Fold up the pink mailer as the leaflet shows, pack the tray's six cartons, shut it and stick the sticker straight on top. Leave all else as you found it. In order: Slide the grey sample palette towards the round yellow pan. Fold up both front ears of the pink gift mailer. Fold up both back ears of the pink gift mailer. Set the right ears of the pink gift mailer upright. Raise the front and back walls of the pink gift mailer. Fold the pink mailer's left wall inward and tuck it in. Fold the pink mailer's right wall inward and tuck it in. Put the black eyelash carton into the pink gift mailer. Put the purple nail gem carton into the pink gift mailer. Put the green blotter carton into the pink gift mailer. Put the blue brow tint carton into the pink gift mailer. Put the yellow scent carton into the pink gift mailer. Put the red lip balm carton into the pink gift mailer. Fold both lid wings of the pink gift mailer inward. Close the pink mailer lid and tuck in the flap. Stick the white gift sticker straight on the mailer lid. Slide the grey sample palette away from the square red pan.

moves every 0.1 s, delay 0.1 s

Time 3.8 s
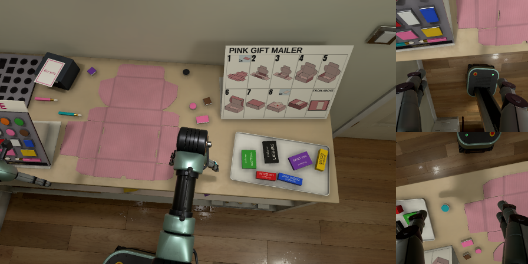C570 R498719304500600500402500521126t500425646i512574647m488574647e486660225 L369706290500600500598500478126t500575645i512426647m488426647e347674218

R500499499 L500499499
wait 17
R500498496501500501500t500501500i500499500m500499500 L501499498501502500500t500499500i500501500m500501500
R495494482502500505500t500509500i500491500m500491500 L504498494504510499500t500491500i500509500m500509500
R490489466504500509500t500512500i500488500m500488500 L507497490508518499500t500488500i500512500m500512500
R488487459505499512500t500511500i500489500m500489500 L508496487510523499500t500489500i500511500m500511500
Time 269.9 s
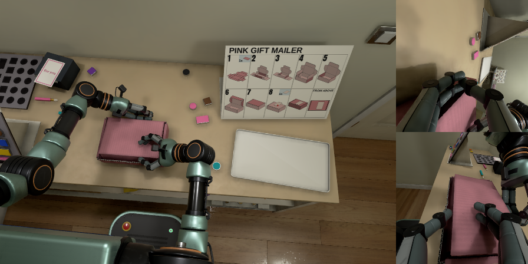C570 R454726317416553516510486598042t500472645i512530646m488534647e496689227 L456733354583555492554416493000t500502643i512497645m488497645e391674286

R499507495493500500500m500494499
hold
Rm500495500
R499501498m500495500
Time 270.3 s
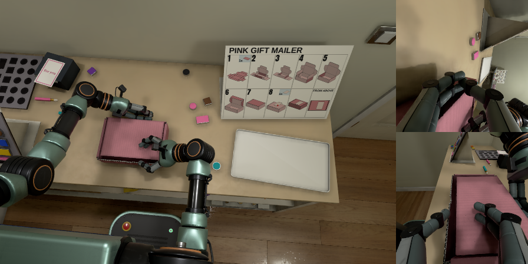C570 R454729315417554512510493599045t500469645i512530646m488531646e495689229 L456733355583555492554416493000t500502643i512497645m488497645e391675286

R500499498m500494500 L498496500
R503487498 L494481505
R509475498 L486466509499500500500
R521474496m500501500 L473465505
R533483493m500503500 L462474497
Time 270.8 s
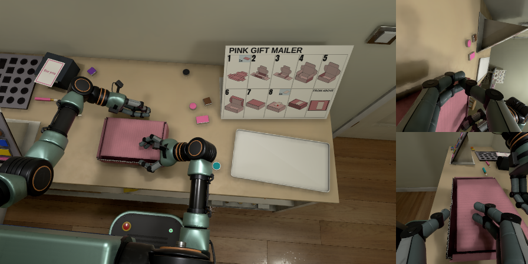C570 R456724315417554512510494599042t500469645i512530646m488526647e498689228 L453726357583555492554416494000t500502643i512497645m488497645e390675286

R540489492 L457479492
R542490492 L455480491
R541490493m500501500 L455480492
R540490494m500501500 L454480493
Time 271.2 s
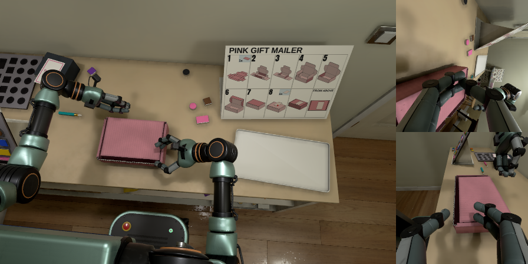C570 R472718312417554512510494599043t500469645i512530646m488529647e517685225 L436716355583555492555416494000t500502643i512497645m488497645e379679281

R541489493 L453480493
R538489494 L458482492
R524493496 L474489494
L491496497
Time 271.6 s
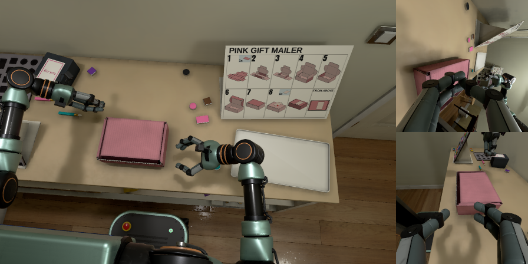C570 R490713309417554512510494599044t500469645i512530646m488530647e537676223 L416708352583555492555416494000t500502643i512497645m488497645e364680278

hold
L500499500
hold
hold
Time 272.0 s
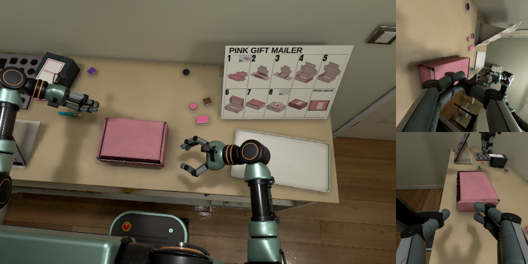C570 R492713309416554512510494599044t500469645i512530646m488530647e538674223 L414707352583555492554416494000t500502643i512497645m488497645e362680277

hold
R499499499
hold
R499499499
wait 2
L489501502512502507500t500489494i500508496m500508496
L479503505523503514500t500502499i500497499m500497499
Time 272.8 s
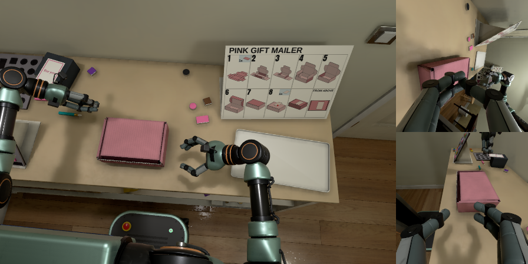C570 R492713309416554512510494599044t500469645i512530646m488530647e538674223 L414707352583555493555417493000t500502643i512497645m488497645e362680277

L474503506527504517500t500515501i500484501m500484501
L475502505526505517500t500518502
L475502506526506518500t500519503i500484502m500483502
L475503506525506519500m500490501
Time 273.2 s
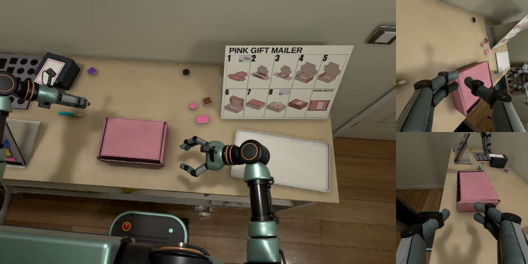C570 R492713309416554512510494599044t500469645i512530646m488530647e538674223 L403709355567573513571442460015t500516645i512485646m488485646e357682271

L475504506524506519500
L474504506524506520500t500502500
L474504506523507521500
L474504506522507523500i500499500
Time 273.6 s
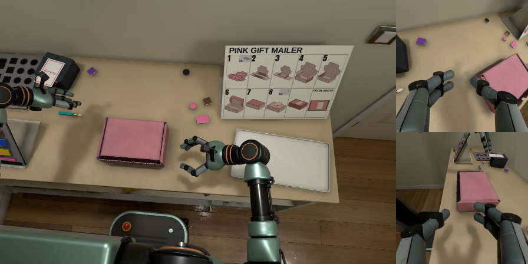C570 R492713309416554512510494599044t500469645i512530646m488530647e538674223 L392712359547581536577483439030t500524646i512478647m488477647e354683263

L474503506521506524500
L475503505521506524500
L476504505519506524500
L475505505519506525500
